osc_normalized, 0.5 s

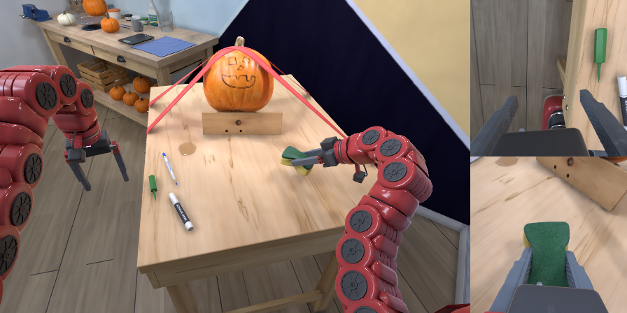R 684 -330 976, 63 44 -64, 57 -82 0, 39. L 671 208 1013, 0 0 -100, 16 -99 0, 80. Camera 167 -18 1487, 73 -16 -66, -21 -98 0

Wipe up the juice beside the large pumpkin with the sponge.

[0.370, 0.631, 0.000, -0.009, 0.003, -0.205, 0.06, -0.002, 0.002, 0.001, 0.000, 0.000, -0.001, -1.00]
